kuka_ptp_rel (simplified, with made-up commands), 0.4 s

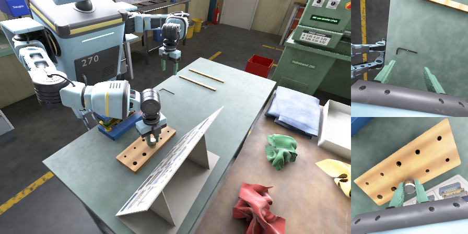R joints 107 19 -97 65 -89 81 -118, 600 -130 55, 0 0 -100, 26 97 0, 26. L joints 107 60 -82 130 93 -95 -18, 373 252 152, 0 0 -100, 100 5 0, 70. Torso joints 457. Base. Camera 975 -494 660, -44 60 -67, 78 62 4

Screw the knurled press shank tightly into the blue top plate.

R: PTP_REL {A1 2.66, A2 1.39, A3 1.13, A4 3.16, A5 1.12, A6 2.57, A7 1.06}
R: GRIP(0.3)
L: PTP_REL {A1 0.00, A2 0.06, A3 0.01, A4 0.11, A5 0.00, A6 0.01, A7 0.05}
